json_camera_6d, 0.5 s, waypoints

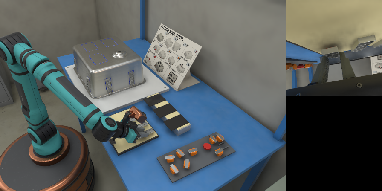R 4 176 1023, 72 18 67, -50 -54 67, 25. Base. Camera 794, 0 -78 -63
{"arm": {"position": [0.004, 0.176, 1.023], "rotation": [-0.486, 0.821, 0.300, -0.500, -0.543, 0.675], "gripper": 0.025}, "base": [0.000, 0.000, 0.000]}

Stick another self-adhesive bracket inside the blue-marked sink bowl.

{"arm": {"position": [0.004, 0.149, 1.006], "rotation": [-0.485, 0.822, 0.298, -0.504, -0.541, 0.673], "gripper": 0.001}, "base": [0.000, 0.000, 0.000]}
